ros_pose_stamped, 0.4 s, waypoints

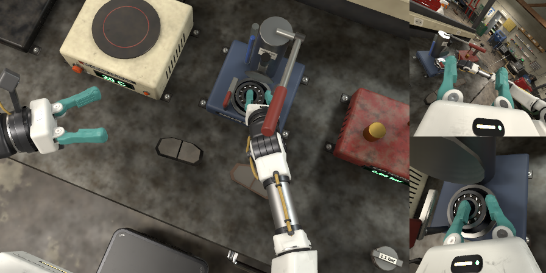R 663 -137 76, 75 29 -59, 34 -94 -3, 28. L 412 85 418, 60 -80 -7, -71 -57 40, 72. Camera 305 -137 1009, 22 9 -97, 37 -93 0
right_pose: {position: {x: 0.6628, y: -0.1372, z: 0.0759}, orientation: {x: -0.880, y: -0.146, z: -0.442, w: 0.092}}
right_gripper: {position: 0.0283}
left_pose: {position: {x: 0.4121, y: 0.0848, z: 0.4179}, orientation: {x: 0.708, y: -0.185, z: 0.535, w: 0.423}}
left_gripper: {position: 0.0720}

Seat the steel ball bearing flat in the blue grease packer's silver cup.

right_pose: {position: {x: 0.6616, y: -0.1421, z: 0.0864}, orientation: {x: -0.880, y: -0.146, z: -0.443, w: 0.088}}
right_gripper: {position: 0.0264}
left_pose: {position: {x: 0.4131, y: 0.0839, z: 0.4178}, orientation: {x: 0.708, y: -0.185, z: 0.535, w: 0.423}}
